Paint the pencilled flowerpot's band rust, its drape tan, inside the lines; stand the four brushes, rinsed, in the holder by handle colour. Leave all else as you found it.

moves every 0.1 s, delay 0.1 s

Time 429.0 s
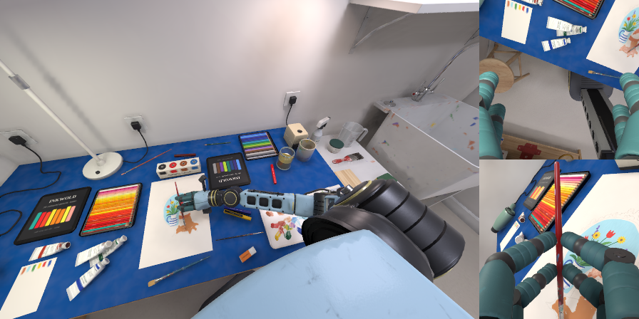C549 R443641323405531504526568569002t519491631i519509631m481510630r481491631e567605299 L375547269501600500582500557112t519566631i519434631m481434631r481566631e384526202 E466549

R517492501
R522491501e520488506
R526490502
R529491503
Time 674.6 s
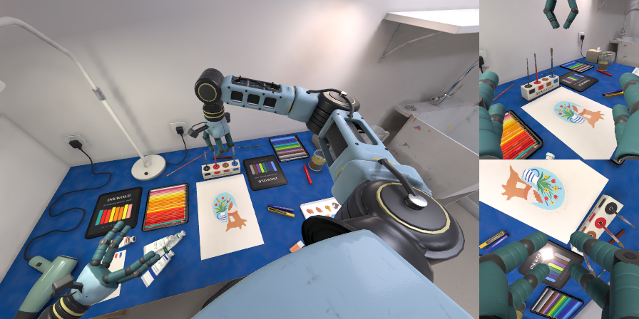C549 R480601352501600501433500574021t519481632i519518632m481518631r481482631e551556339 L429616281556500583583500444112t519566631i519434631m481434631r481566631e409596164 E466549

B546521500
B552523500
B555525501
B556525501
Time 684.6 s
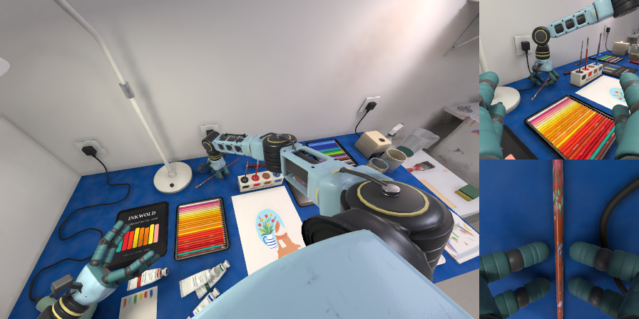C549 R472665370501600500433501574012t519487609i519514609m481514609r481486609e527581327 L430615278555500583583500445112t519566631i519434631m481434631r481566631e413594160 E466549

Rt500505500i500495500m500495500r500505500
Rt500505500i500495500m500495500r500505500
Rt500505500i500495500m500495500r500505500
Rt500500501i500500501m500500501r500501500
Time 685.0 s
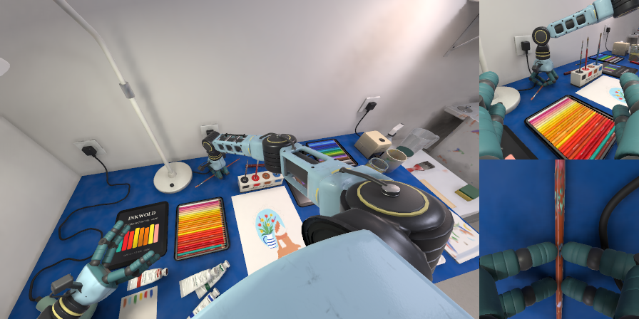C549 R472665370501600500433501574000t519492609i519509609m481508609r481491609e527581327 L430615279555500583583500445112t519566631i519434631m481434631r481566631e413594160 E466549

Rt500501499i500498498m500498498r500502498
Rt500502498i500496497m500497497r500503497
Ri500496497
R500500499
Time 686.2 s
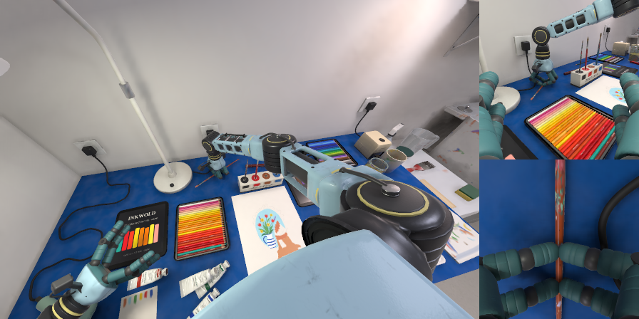C549 R471665370501600500433501574000t519493608i519507608m481507607r481493608e527581327 L430615279555500583583500445112t519566631i519434631m481434631r481566631e413594160 E466549

R501499499
hold
Rt500501499i500498499m500499500r500501500
R501499499
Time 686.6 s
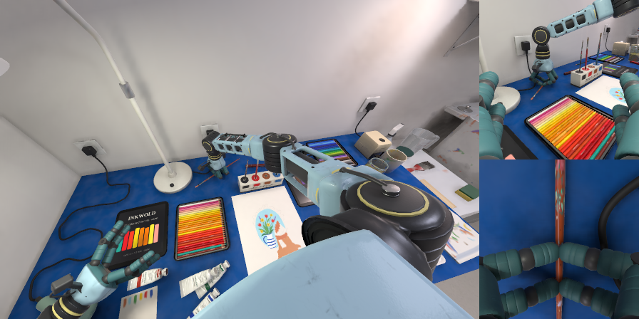C549 R472665370501600500433501574000t519494608i519507608m481507608r481493607e528580327 L430615279555500583583499445112t519566631i519434631m481434631r481566631e413594160 E466549

Rt500501499
hold
hold
R501499499
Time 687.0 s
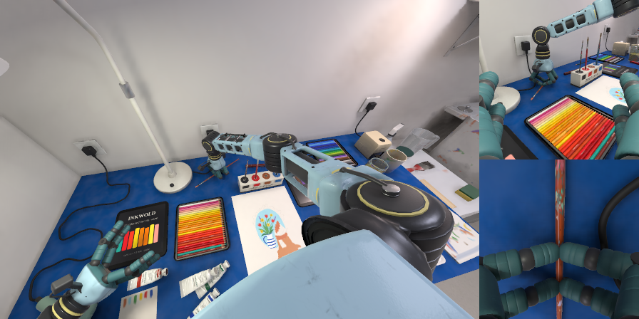C549 R472665370501600500433501574000t519494608i519507608m481507608r481493608e528580327 L430615278555500583583499445112t519566631i519434631m481434631r481566631e413594160 E466549

hold
hold
R501498499t500502499i500498499m500497499r500502500
hold
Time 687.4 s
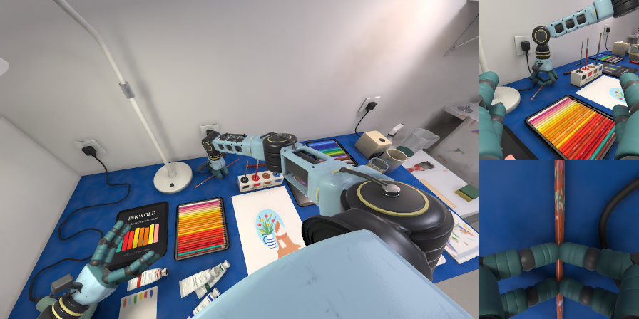C549 R472665370501600500433501574000t519494608i519507608m481507608r481493608e528580327 L430615278555500583583499445112t519566631i519434631m481434631r481566631e413594160 E466549

R501497499
R501497499m500497498
R501497499i500497499
R501497500
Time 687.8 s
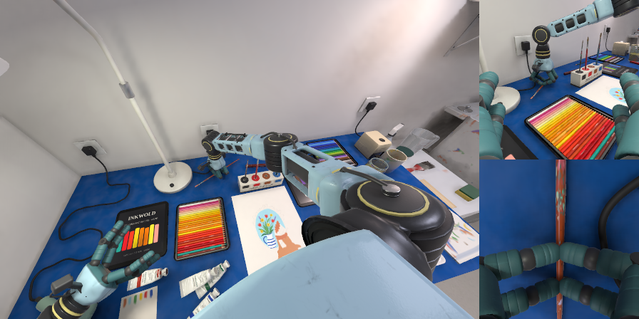C549 R472664370501600500433501574000t519494608i519507608m481507609r481494608e528580327 L430615278555500583583499445112t519566631i519434631m481434631r481566631e413594160 E466549

R501496499
R501495499t500501500
R501495499
R501495500r500502499
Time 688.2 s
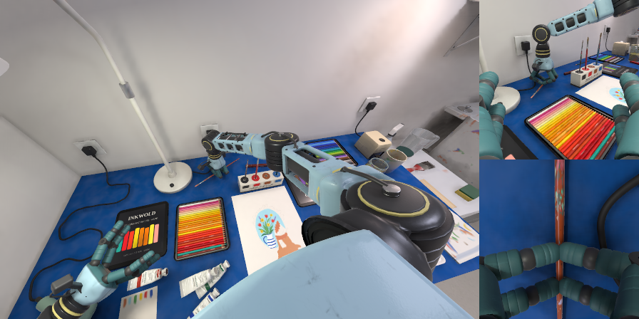C549 R472663370501600500433501574000t519494608i519506608m481506609r481494608e529580328 L430615278555500583583499445112t519566631i519434631m481434631r481566631e413594160 E466549

hold
hold
hold
Rr500501499
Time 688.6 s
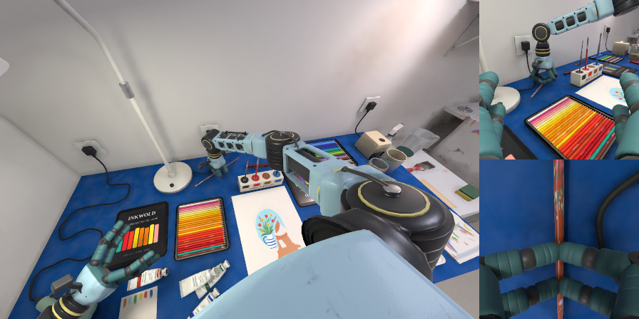C549 R472662370501600500433501574000t519495608i519506608m481506608r481494608e529579328 L430615278555500583583499445112t519566631i519434631m481434631r481566631e413594160 E466549

R501499499
hold
hold
R502499500m500498498
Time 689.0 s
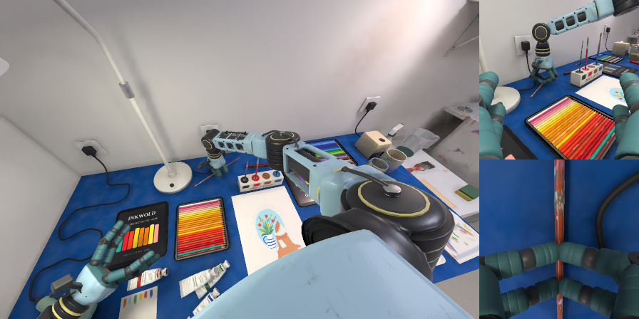C549 R472662370501600500433501574000t519495608i519506608m481506608r481494608e529579328 L430615278555500583583499445112t519566631i519434631m481434631r481566631e413594160 E466549

R503498501
R506496502i500498498
R509494503500501500500
R513492504500502500500
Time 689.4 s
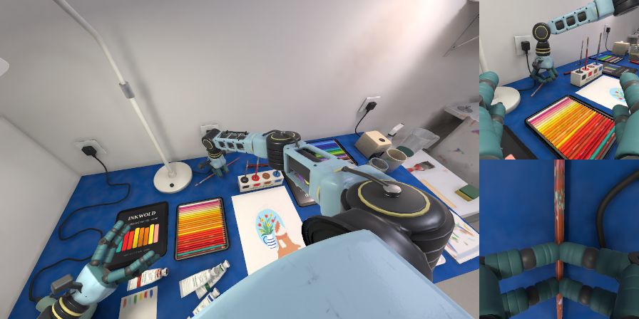C549 R473661370501600500433501574000t519495608i519506608m481506608r481494608e531579328 L430615278555500583583499445112t519566631i519434631m481434631r481566631e413594160 E466549

R515491504500503500500
R517491504500503500500
R517491503500503500500
R516493504500503500500
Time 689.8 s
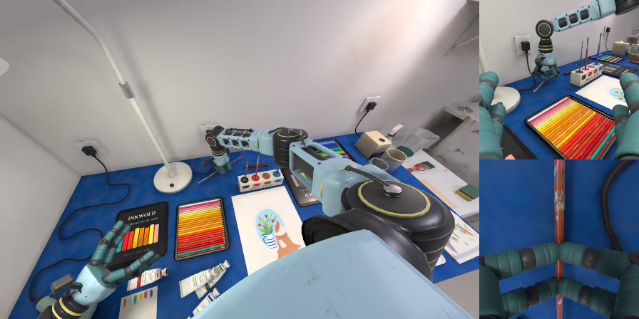C549 R477659372501600500435501576000t519495608i519506608m481506608r481494608e537578330 L430615278556500583583499444112t519566631i519434631m481434631r481566631e413594160 E466549

R516494504500504500500
R516496505500504500500
R516497505500504500500
R517498505500504500500
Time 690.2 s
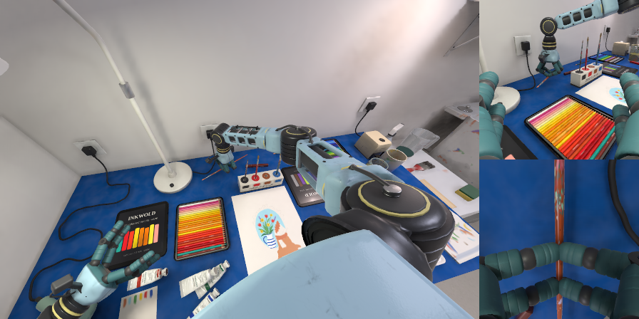C549 R483657374501600501439500579000t519495608i519506608m481506608r481494608e541577331 L430615278555500583583499445112t519566631i519434631m481434631r481566631e413594160 E466549

R517499505500503500500
R517500505500504500500
R516499505500504500500
R517499504500504500500e510495501
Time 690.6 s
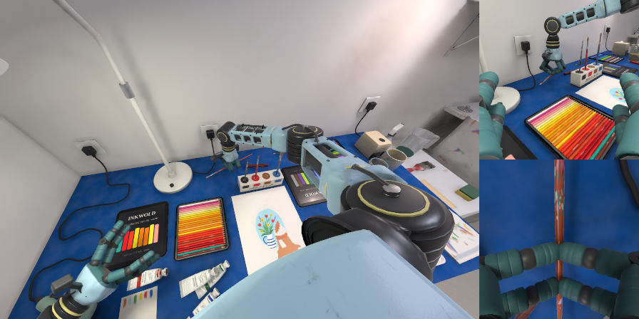C549 R488657376501600500442500582000t519495608i519506608m481506608r481494608e545577331 L430615278555500583583500445112t519566631i519434631m481434631r481566631e413594160 E466549

R517498504500504500500
R518498505500505500500
R517498506500505500500
R517498506500505500500
